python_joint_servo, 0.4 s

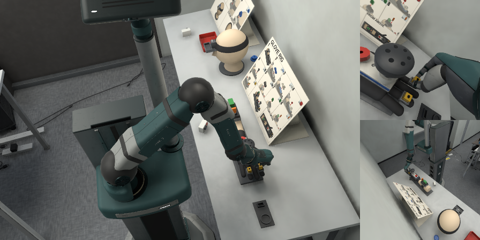R joints -97 48 120 -25 10, -21 499 118, -10 0 -99, 1 100 0, 2, tips 15 33 124, 16 57 125, 7 45 63. Torso joints 758. Base. Camera 687 193 1383, -63 2 -78, 19 97 -13
arm.servo_j([-1.692, 0.831, 2.094, -0.431, 0.169])
arm.gripper.move(0.002)
arm.move_thumb(0.015, 0.033, 0.124)
arm.move_index(0.016, 0.057, 0.125)
arm.move_middle(0.007, 0.045, 0.063)
torso.move(0.758)
base.move(0.000, 0.000, 0.000)

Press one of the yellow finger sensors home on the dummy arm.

arm.servo_j([-1.692, 0.835, 2.086, -0.421, 0.179])
arm.gripper.move(0.000)
arm.move_thumb(0.017, 0.047, 0.119)
arm.move_index(0.019, 0.043, 0.120)
